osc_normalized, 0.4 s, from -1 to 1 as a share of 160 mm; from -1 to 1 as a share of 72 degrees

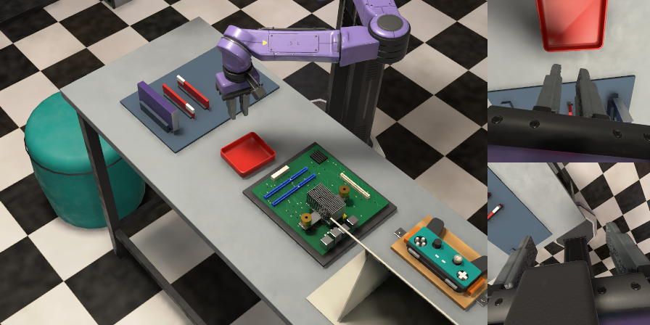R 544 -40 333, 0 0 -100, 0 -100 0, 94. L 432 456 123, 0 0 -100, 99 13 0, 22. Base. Camera 733 1596 1325, -17 -62 -76, -96 27 0

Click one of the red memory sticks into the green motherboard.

[0.000, 0.000, 0.000, 0.000, 0.000, 0.000, -1.00, 0.340, -0.479, -0.063, -0.003, -0.001, 0.133, 0.53, 0.000, 0.000, 0.000]
